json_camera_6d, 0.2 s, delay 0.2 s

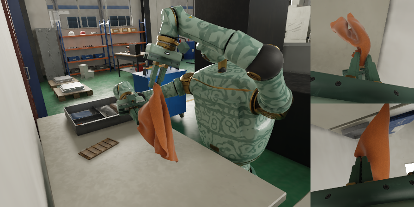R -61 66 771, 39 59 -71, 92 -19 35, 2. L -2 -62 673, -28 94 18, -89 -18 -42, 13. Base. Camera 570, -7 -94 -32
{"right": {"position": [-0.061, 0.066, 0.771], "rotation": [-0.075, 0.789, 0.609, 0.917, -0.186, 0.354], "gripper": 0.002}, "left": {"position": [-0.002, -0.062, 0.673], "rotation": [0.361, 0.278, -0.890, -0.890, -0.184, -0.418], "gripper": 0.013}, "base": [0.000, 0.000, 0.000]}

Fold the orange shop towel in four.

{"right": {"position": [-0.065, 0.038, 0.779], "rotation": [-0.184, 0.634, 0.751, 0.905, -0.189, 0.382], "gripper": 0.000}, "left": {"position": [0.015, -0.048, 0.654], "rotation": [0.360, 0.383, -0.851, -0.882, -0.159, -0.444], "gripper": 0.004}, "base": [0.000, 0.000, 0.000]}
